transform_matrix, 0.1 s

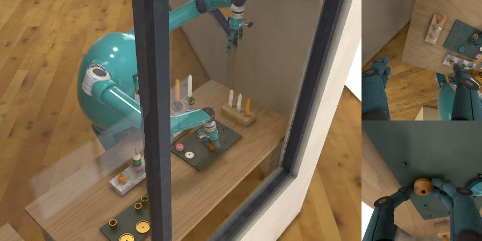R 517 -20 33, 11 17 -98, -85 53 0, 32, tips 0 -23 145, 12 27 146, -12 25 147. L 445 367 394, 0 0 -100, 0 -100 0, 126, tips 0 75 145, 12 -74 147, -12 -74 147. Base. Camera 963 -1331 1432, -32 67 -67, 90 44 1
right matrix: -0.518 -0.848 0.109 0.517 -0.830 0.529 0.174 -0.020 -0.205 -0.001 -0.979 0.033; gripper: 0.032; thumb: 0.000 -0.023 0.145; index: 0.012 0.027 0.146; middle: -0.012 0.025 0.147
left matrix: 1.000 0.000 -0.001 0.445 0.000 -1.000 -0.002 0.367 -0.001 0.002 -1.000 0.394; gripper: 0.126; thumb: 0.000 0.075 0.145; index: 0.012 -0.074 0.147; middle: -0.012 -0.074 0.147
base: 0.000 0.000 0.000

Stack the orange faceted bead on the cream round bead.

right matrix: -0.517 -0.848 0.111 0.517 -0.831 0.529 0.173 -0.020 -0.205 -0.003 -0.979 0.035; gripper: 0.017; thumb: 0.000 -0.013 0.143; index: 0.012 0.020 0.145; middle: -0.012 0.017 0.145
